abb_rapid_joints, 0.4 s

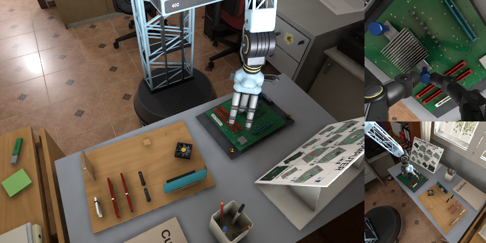R joints -11 43 -15 111 22 29 20, 671 -14 821, 0 0 -100, 78 -63 0, 12, tips 0 -19 175, 30 108 170, 0 16 177, -30 95 176. Torso joints 505. Camera 1146 -508 1552, -55 27 -79, 45 89 -1
MoveAbsJ [-10.7,42.7,-15.1,111.4,21.5,28.7,19.6], vmax, fine, tool0;
g_MoveTo 12.4;
Set_thumb [0.0,-19.2,174.9];
Set_index [30.3,107.8,170.4];
Set_middle [0.0,16.4,177.1];
Set_ring [-30.3,95.1,176.3];
Set_torso [504.9];

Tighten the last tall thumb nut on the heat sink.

MoveAbsJ [-18.1,44.5,-24.6,111.4,34.4,31.5,45.8], vmax, fine, tool0;
g_MoveTo 0.4;
Set_thumb [0.0,-10.3,171.3];
Set_index [30.3,108.4,170.1];
Set_middle [0.0,2.1,171.3];
Set_ring [-30.3,95.5,176.3];
